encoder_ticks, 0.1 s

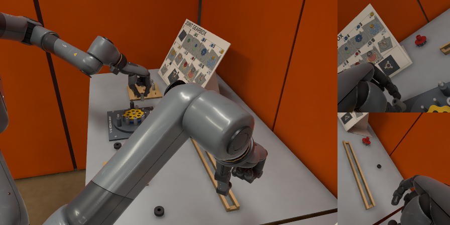R joints 0 38 25 120 54 -93 -12, 479 -442 162, 0 0 -100, 96 28 0, 15, tips 17 24 108, 26 68 109, 6 44 75, -13 40 67. L joints 42 61 -65 124 20 -69 77, 552 123 92, 10 1 -99, -99 6 -10, 1, tips 15 -34 123, 24 -58 125, 6 -45 64, -14 -43 57. Torso joints 646. Base. Camera 170 -708 559, 44 73 -52, 86 -51 0
2047,2475,2336,3418,2659,994,1915,15,17,24,108,26,68,109,6,44,75,-13,40,67,2526,2739,1307,3458,2273,1258,2925,1,15,-34,123,24,-58,125,6,-45,64,-14,-43,57,646,0,0,2048

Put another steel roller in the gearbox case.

2048,2476,2336,3419,2659,992,1917,15,17,24,108,25,67,109,6,44,74,-13,40,67,2536,2676,1278,3460,2224,1165,2994,0,18,-44,120,23,-48,121,6,-45,64,-13,-43,56,645,0,0,2048
